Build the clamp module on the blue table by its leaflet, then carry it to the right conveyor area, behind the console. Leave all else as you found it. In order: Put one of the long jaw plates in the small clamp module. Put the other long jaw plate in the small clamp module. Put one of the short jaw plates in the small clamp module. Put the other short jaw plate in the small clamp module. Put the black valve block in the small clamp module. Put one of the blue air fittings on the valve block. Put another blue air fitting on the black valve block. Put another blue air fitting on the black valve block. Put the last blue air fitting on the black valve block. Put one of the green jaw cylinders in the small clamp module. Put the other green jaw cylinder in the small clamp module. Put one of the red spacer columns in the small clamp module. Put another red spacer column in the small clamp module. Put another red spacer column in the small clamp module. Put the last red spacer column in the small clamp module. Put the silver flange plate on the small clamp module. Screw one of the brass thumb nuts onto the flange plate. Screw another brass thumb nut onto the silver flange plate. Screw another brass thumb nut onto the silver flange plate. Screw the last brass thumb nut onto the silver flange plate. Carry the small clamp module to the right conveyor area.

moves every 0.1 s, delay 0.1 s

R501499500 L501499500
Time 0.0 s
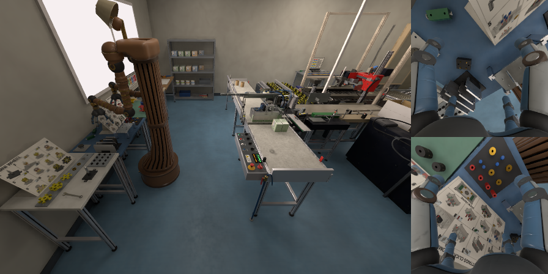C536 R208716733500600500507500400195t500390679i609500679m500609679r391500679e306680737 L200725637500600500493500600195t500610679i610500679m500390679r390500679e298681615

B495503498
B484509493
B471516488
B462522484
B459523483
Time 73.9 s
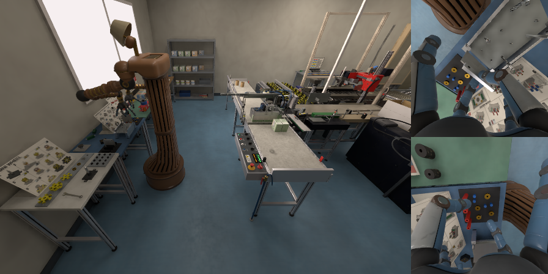C536 R236729760500600500566500425060t500460678i646500657m500540679r354500657e325669814 L241730695500600500502500400002t500510678i616500677m500489679r384500677e213631598

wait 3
L501500499
L501502499
L502504499501499501500
L502504499i499500500m499539468
L501503499
L501503500500500501500
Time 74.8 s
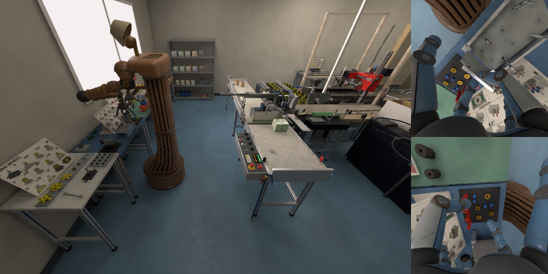C536 R236729760500600500566500425060t500460678i646500657m500540679r354500657e325669814 L241732695499600501503501400002t500510678i615500677m500489679r384500677e213632598

L501504500
L501504499
L501503499
hold
hold
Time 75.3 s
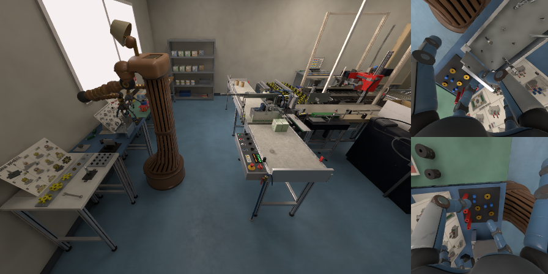C536 R236729760500600500566500425060t500460678i646500657m500540679r354500657e325669814 L241734695498600501503501400002t500510678i615500677m500489679r384500677e214634599

hold
L501502499
L501506499
L502511498
L502514498
L501520499e503509504
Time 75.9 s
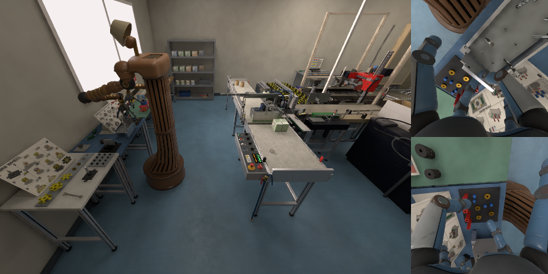C536 R236729760500600500566500425060t500460678i646500657m500540679r354500657e325669814 L241739695499600501503501400002t500510678i615500677m500489679r384500677e214637599

L500524499e504512505
L501524499e504513503
L501521499e504512503
L501515499e503508502
L501508499
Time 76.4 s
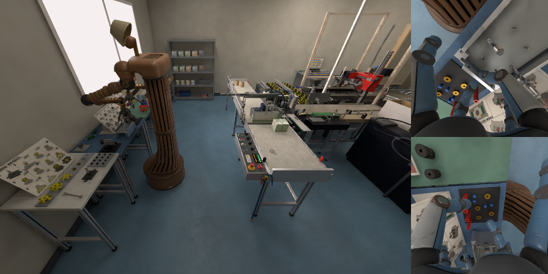C536 R236729760500600500566500425060t500460678i646500657m500540679r354500657e325669814 L241752695499600501502501400002t500510678i615500677m500489679r384500677e217643601

L501503499
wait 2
L501500499t500487492m500522486
Lt500501500m500501500
L501499499m500499500
L501497498t500501500m500498500
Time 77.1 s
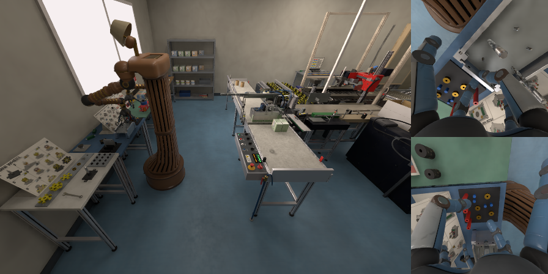C536 R236729760500600500566500425060t500460678i646500657m500540679r354500657e324669814 L241752695498600501502501400006t500512679i615500677m500487680r384500677e217643601

L501488498t500501499m500498499
L501477499t500502499m500498499
L501466499t500506499i513500494m500494499r488500493e493480498
L501459497t500506500i517500491m500495500r481500489
L499456487t500504501i517500490r477500486
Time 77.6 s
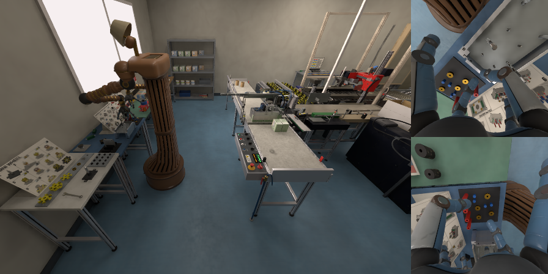C536 R236729760500600500566500425060t500460678i646500657m500540679r354500657e325669814 L241738694498600501503501400016t500518678i625500672m500482678r374500672e214635598

L498458473i516500489r482500488
L496471457499500499500i513500490r489500491e499476460
L495486446i510500492e503478451
L494496441498501499500i506500495r497500497
L494501440i504500497
